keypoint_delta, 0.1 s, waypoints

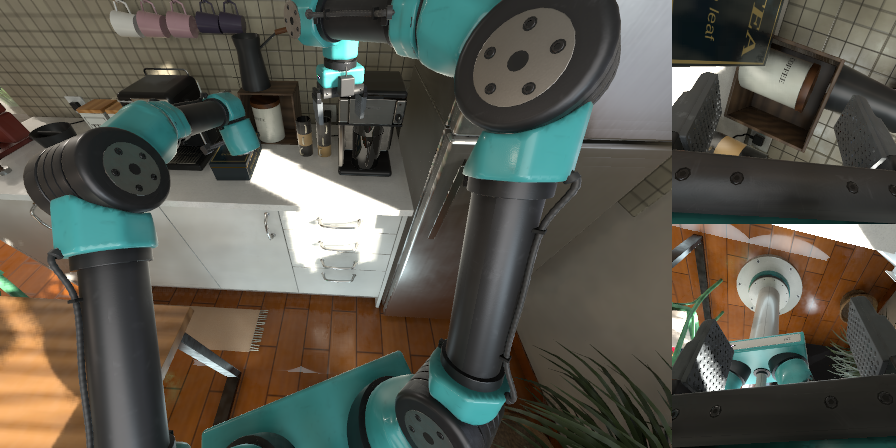R 9 267 599, 0 100 0, 94 0 33, 94. L -327 405 759, -39 38 84, -16 -92 35, 94. Camera 589, 0 75 66, 100 0 0

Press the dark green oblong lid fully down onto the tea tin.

R500500500 L523498465500500500501500501
